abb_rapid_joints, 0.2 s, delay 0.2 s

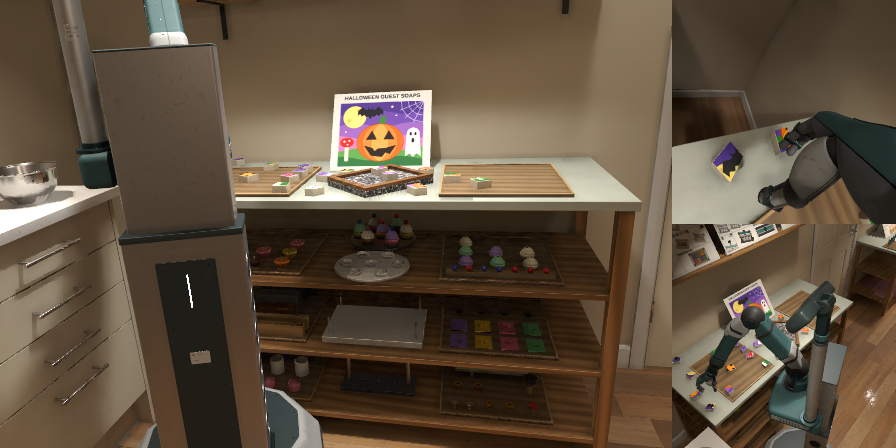R joints -13 28 124 0 0, 515 121 103, -15 -4 -99, 96 22 -15, 59, tips 15 10 124, 21 83 126, 4 84 125. Torso joints 718. Base. Camera -1274 -235 402, 95 -9 -31, -12 -99 -6
MoveAbsJ [-13.1,28.0,124.3,-0.4,-0.1], vmax, fine, tool0;
g_MoveTo 58.6;
Set_thumb [14.5,9.9,124.5];
Set_index [20.8,83.4,125.5];
Set_middle [4.3,83.7,125.4];
Set_torso [717.9];
Set_base [0.0,0.0,0.0];

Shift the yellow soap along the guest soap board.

MoveAbsJ [-7.9,30.9,119.6,-0.3,8.3], vmax, fine, tool0;
g_MoveTo 57.9;
Set_thumb [15.5,10.9,124.5];
Set_index [20.6,84.0,125.2];
Set_middle [4.2,84.3,125.4];
Set_base [0.2,0.0,0.0];
